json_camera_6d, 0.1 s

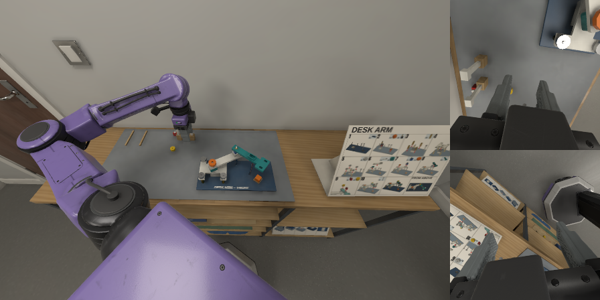R 468 180 262, 0 62 78, -64 60 -48, 94. L -157 -65 634, 0 62 78, -6 78 -62, 41. Base. Head 34 52. Camera 618, 0 -62 -78
{"right": {"position": [0.468, 0.180, 0.262], "rotation": [0.768, 0.501, -0.397, -0.640, 0.603, -0.477], "gripper": 0.094}, "left": {"position": [-0.157, -0.065, 0.634], "rotation": [0.998, 0.043, -0.039, -0.058, 0.781, -0.622], "gripper": 0.041}, "base": [0.000, 0.000, 0.000], "head": [0.589, 0.901]}

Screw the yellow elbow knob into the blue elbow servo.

{"right": {"position": [0.468, 0.180, 0.262], "rotation": [0.769, 0.501, -0.398, -0.640, 0.603, -0.477], "gripper": 0.094}, "left": {"position": [-0.222, -0.076, 0.656], "rotation": [0.993, -0.093, 0.070, 0.116, 0.777, -0.619], "gripper": 0.041}, "base": [0.000, 0.000, 0.000], "head": [0.589, 0.901]}
